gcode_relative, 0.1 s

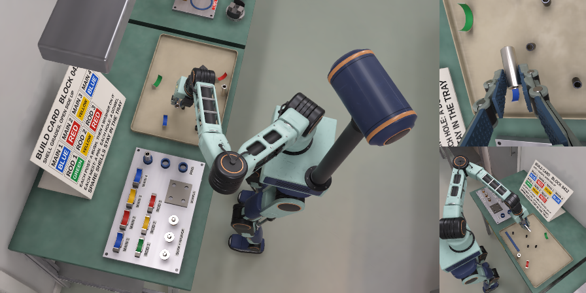R 442 -75 110, 29 -18 -94, -96 -9 -28, 21. Base. Camera 256 789 1641, 0 -43 -90, -97 -21 10

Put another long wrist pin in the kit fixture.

G91 G1 X-1.2 Y11.8 Z-1.1 A3.7 B-0.9 C-1.5 S0.0
